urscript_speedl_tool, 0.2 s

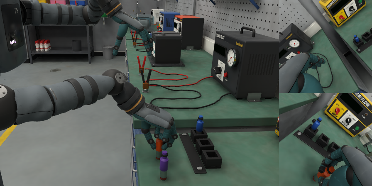R 58 377 589, 9 100 1, 99 -9 7, 11, tips 15 33 124, 24 59 125, 6 59 125, -10 43 56, -22 42 51. L -22 177 844, 0 100 0, -100 0 -7, 96, tips 15 12 123, 21 -106 124, 4 -106 125, -13 -107 122, -28 -104 102. Camera 426, 0 36 93, 100 -1 0

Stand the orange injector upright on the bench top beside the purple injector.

speedl(in_tool([0.000, 0.000, 0.000, 0.00, 0.00, 0.00]), a=5) # right
rq_move(223) # right
set_thumb([-0.003, -0.037, 0.010]) # right
set_index([0.003, 0.027, 0.007]) # right
set_middle([0.000, 0.023, 0.007]) # right
set_ring([0.002, -0.005, 0.002]) # right
set_little([0.000, 0.000, 0.000]) # right
speedl(in_tool([0.000, 0.000, 0.000, 0.00, 0.00, 0.00]), a=5) # left
rq_move(0) # left
set_thumb([0.000, 0.000, 0.000]) # left
set_index([0.000, 0.000, 0.000]) # left
set_middle([0.000, 0.000, 0.000]) # left
set_ring([0.000, 0.000, 0.000]) # left
set_little([0.000, 0.000, 0.000]) # left
